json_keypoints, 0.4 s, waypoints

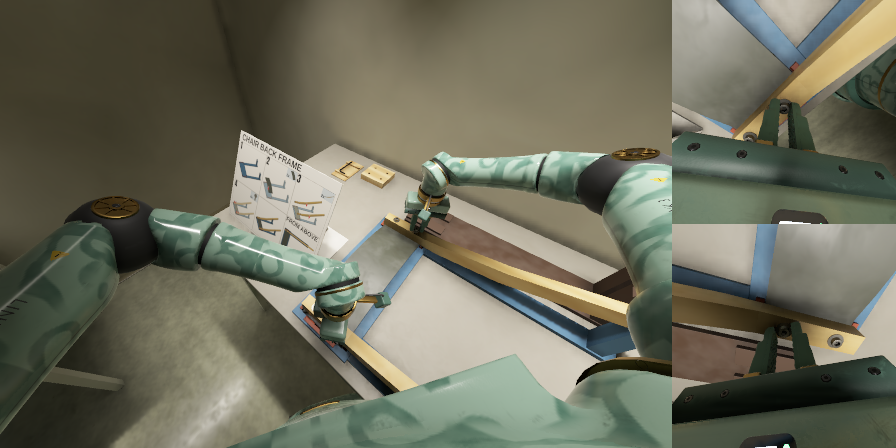R 511 -379 70, 0 0 -100, 46 89 0, 19. L 288 -62 67, 0 0 -100, -91 41 0, 12. Base. Head -14 49. Camera 130 -20 607, 64 -16 -75, -25 -97 0
{"right": {"points": [511.1, -379.1, 190.0, 501.9, -396.8, 70.1, 519.7, -362.0, 69.9]}, "left": {"points": [288.5, -62.6, 186.7, 273.4, -55.8, 66.7, 302.9, -69.0, 66.6]}, "base": [0.0, 0.0, 0.000], "head": [-0.248, 0.851]}

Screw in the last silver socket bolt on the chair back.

{"right": {"points": [510.2, -378.5, 190.8, 496.7, -387.0, 70.9, 523.4, -370.3, 70.8]}, "left": {"points": [288.1, -62.4, 187.1, 274.4, -56.2, 67.2, 300.9, -68.0, 67.0]}, "base": [-0.2, 0.0, 0.000], "head": [-0.249, 0.851]}
